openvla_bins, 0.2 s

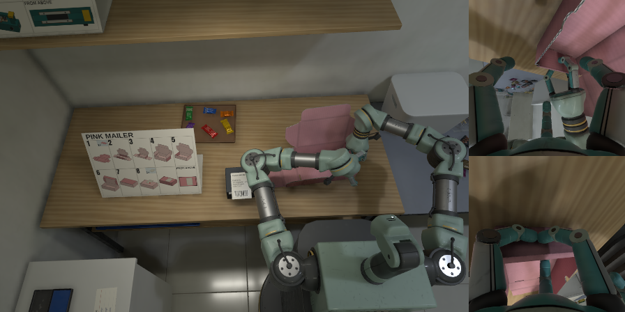R 493 22 1304, 1 71 71, -21 69 -69, 16, tips 0 -24 130, 5 -10 130, -12 2 138. L 450 40 1193, 48 9 87, -84 -26 48, 112, tips 0 65 147, 55 -32 147, -54 -32 147. Base. Camera 1192, -4 -50 -86

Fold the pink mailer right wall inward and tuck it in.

128 128 128 128 128 128 25 128 127 129 129 128 129 128 128 128 154 125 136 139 135 119 173 128 125 128 124 130 128 133 131 128 128 128 128
